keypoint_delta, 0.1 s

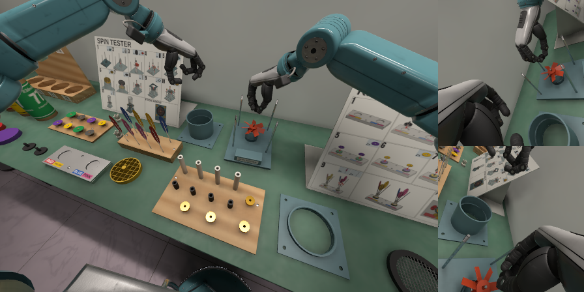R 121 273 399, 1 100 0, -54 0 84, 9, tips 15 33 124, 21 57 125, 4 59 125. L -97 213 440, 0 100 0, -86 0 -51, 19, tips 17 -23 106, 17 -71 107, 6 -44 74. Base. Head 12 49. Camera 425, 0 76 65, 100 0 0

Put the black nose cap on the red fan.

R500517501495500508505500492t500510497i500496499m500494497 L500500500496500498504500503t500500500i500500500m500500500 B500500500
